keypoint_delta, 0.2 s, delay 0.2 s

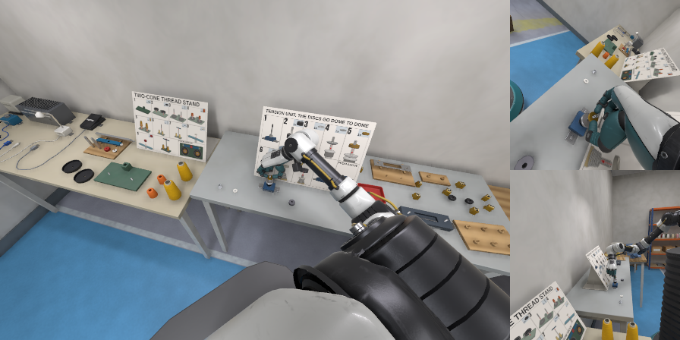R 59 618 475, 0 100 -3, -98 0 18, 8, tips 18 30 107, 18 61 108, 6 45 64, -10 42 57, -21 41 53. Base. Head -32 50. Camera 688, 0 77 64, 100 0 0

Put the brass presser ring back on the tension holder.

R500508500492500501507500498t500502498i501495498m500500500r500500500l500500500 B500500500
